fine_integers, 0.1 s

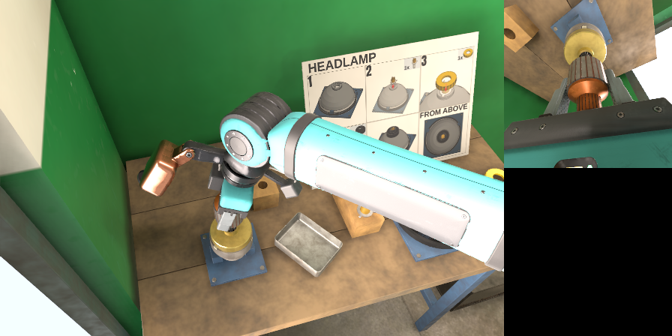R 700 207 179, 17 19 -97, -73 69 0, 54. Camera 368 414 813, 47 -38 -80, -64 -77 -1
69988,20662,17939,-11493,26650,1554,5371

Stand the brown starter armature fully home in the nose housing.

69891,20549,17706,-11499,26649,1547,4396
